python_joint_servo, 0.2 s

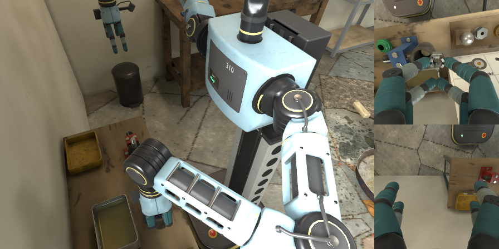R joints 19 120 -7 114 -58 91 107, 352 -407 334, 0 0 -100, 0 100 0, 112, tips 19 -66 131, 19 66 131, -19 66 131, -19 -66 131. L joints 73 62 -68 118 -94 100 135, 419 236 195, 0 0 -100, 16 99 0, 19, tips 19 18 131, 19 -17 131, -19 -7 127, -19 7 128. Torso joints 732. Base. Camera 457 494 778, -28 -63 -72, -91 41 0
right.servo_j([0.329, 2.101, -0.119, 1.990, -1.011, 1.580, 1.872])
right.gripper.move(0.112)
right.move_thumb(0.019, -0.066, 0.131)
right.move_index(0.019, 0.066, 0.131)
right.move_middle(-0.019, 0.066, 0.131)
right.move_ring(-0.019, -0.066, 0.131)
left.servo_j([1.272, 1.075, -1.181, 2.060, -1.635, 1.742, 2.363])
left.gripper.move(0.019)
left.move_thumb(0.019, 0.018, 0.131)
left.move_index(0.019, -0.017, 0.131)
left.move_middle(-0.019, -0.007, 0.127)
left.move_ring(-0.019, 0.007, 0.128)
torso.move(0.732)
base.move(0.000, 0.000, 0.000)

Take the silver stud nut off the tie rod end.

right.servo_j([0.328, 2.102, -0.118, 1.990, -1.012, 1.580, 1.872])
left.servo_j([1.253, 1.197, -1.161, 2.054, -1.620, 1.725, 2.242])
left.gripper.move(0.003)
left.move_thumb(0.019, 0.009, 0.128)
left.move_index(0.019, -0.003, 0.126)
left.move_middle(-0.019, -0.005, 0.126)
left.move_ring(-0.019, 0.004, 0.126)
